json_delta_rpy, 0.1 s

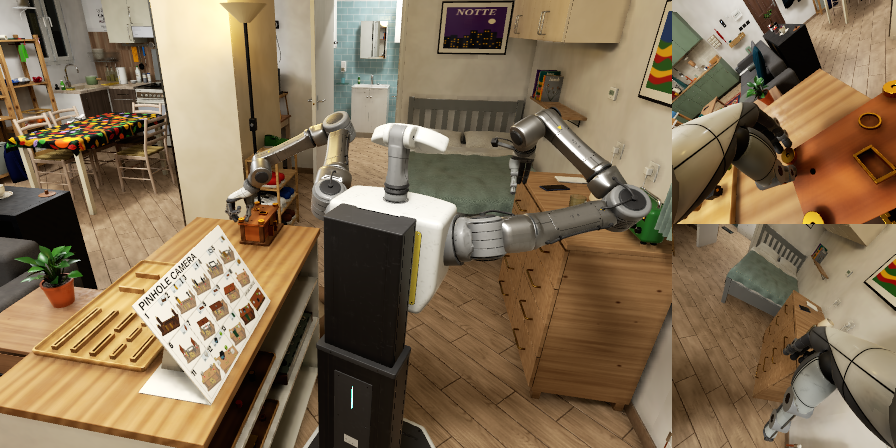R 546 -238 327, 0 0 -100, 100 0 0, 104, tips 9 -10 133, 25 112 135, 7 113 135, -11 113 131. L 219 710 119, 2 -1 -100, 33 -95 1, 27, tips 15 -29 134, 25 -73 136, 7 -72 136, -11 -44 71. Base. Camera -930 -368 808, 79 44 -42, 49 -87 0

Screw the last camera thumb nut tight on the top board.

{"left": {"position": {"x": 0.5, "y": -0.3, "z": 0.0}, "rotation": {"roll": -0.1, "pitch": 0.0, "yaw": 7.2}}}
